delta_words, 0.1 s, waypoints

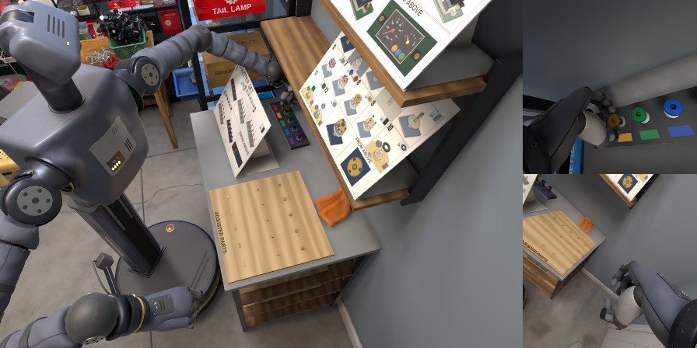R -178 730 164, 0 100 1, 93 0 38, 11, tips 17 28 107, 17 66 108, 6 43 74, -10 40 66, -21 39 60. L 110 1011 1119, -12 99 -8, -81 -14 -57, 30, tips 15 -24 124, 24 -69 125, 6 -69 125, -10 -41 64, -22 -40 58. Base. Camera 1082, -1 81 58, 100 1 0

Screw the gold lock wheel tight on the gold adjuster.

R right 1 open 1t500500500i500500500m500500499r500500500l500500499 L right 2 down 5 ccw 23 open 1t500500500i500500500m500500500r500501502l500501501 B500500500
